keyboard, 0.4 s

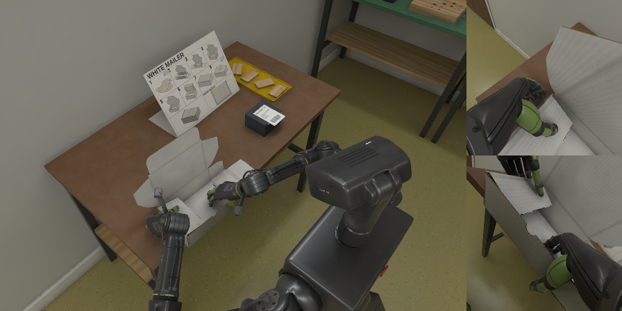R -36 1110 704, -3 100 1, -91 -3 41, 87, tips 15 -1 125, 21 98 126, 3 104 124, -12 95 122, -27 95 106. L -237 1063 653, 15 66 74, 90 -41 18, 70, tips 16 -2 124, 21 -88 126, 4 -87 125, -13 -88 122, -27 -88 110. Base. Camera 1984, 0 76 65, 100 0 0

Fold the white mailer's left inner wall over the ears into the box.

R> x4 thumb 0 2 0 L> d9 f9 s8 k7 q17 x10 thumb 1 -2 1 index 0 -2 0 middle 0 -3 0 little 0 1 0
